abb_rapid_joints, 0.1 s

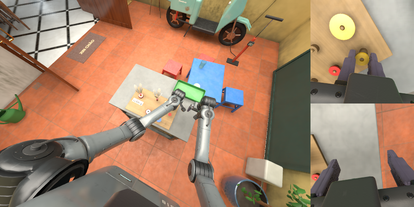R joints 21 -4 -11 74 3 -96 8, 548 -150 99, 0 0 -100, 0 -100 0, 94. L joints 29 -15 -21 50 15 -82 55, 548 18 45, 0 0 -100, 71 -71 0, 27. Torso joints 502. Camera 210 25 869, 32 16 -93, 45 -90 0
T_ROB_R: MoveAbsJ [21.4,-3.9,-10.8,74.3,3.3,-96.0,8.1], vmax, fine, tool0;
T_ROB_R: g_MoveTo 94.0;
T_ROB_L: MoveAbsJ [28.8,-14.5,-20.8,50.3,15.5,-81.9,54.8], vmax, fine, tool0;
T_ROB_L: g_MoveTo 27.1;
Set_torso [501.8];

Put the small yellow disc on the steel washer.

T_ROB_R: MoveAbsJ [21.3,-3.9,-10.8,74.3,3.3,-96.0,8.2], vmax, fine, tool0;
T_ROB_L: MoveAbsJ [25.2,-12.9,-22.8,57.5,16.8,-85.5,54.2], vmax, fine, tool0;
T_ROB_L: g_MoveTo 22.6;
